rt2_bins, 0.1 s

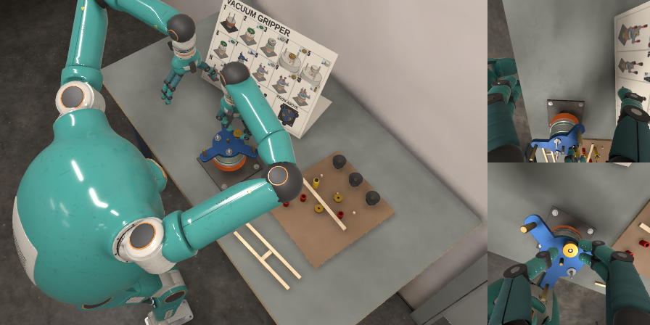R 431 12 155, 0 0 -100, 58 -82 0, 30, tips 0 -24 146, 12 23 146, -12 23 146. L 385 217 164, -1 0 -100, 100 9 -1, 126, tips 0 84 140, 12 -83 141, -12 -83 141. Base. Camera 63 -672 1284, 25 44 -86, 87 -50 0

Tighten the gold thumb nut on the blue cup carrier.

0 128 128 128 128 128 153 193 128 128 128 128 128 128 128 128 128 128 128 128 128 128 128 0 128 128 128 128 128 128 128 128 128 128 128 128
